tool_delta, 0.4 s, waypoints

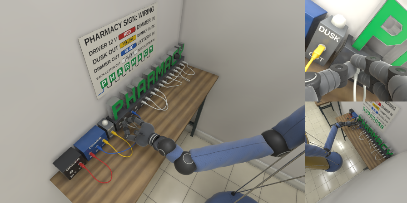R -127 713 521, -73 26 63, 44 -53 73, 0, tips 0 -11 175, 15 0 175, -15 12 179. Base. Camera 1608, 1 72 69, 100 -1 0

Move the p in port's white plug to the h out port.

R500533495502501510500t500510496i500498499m500487494
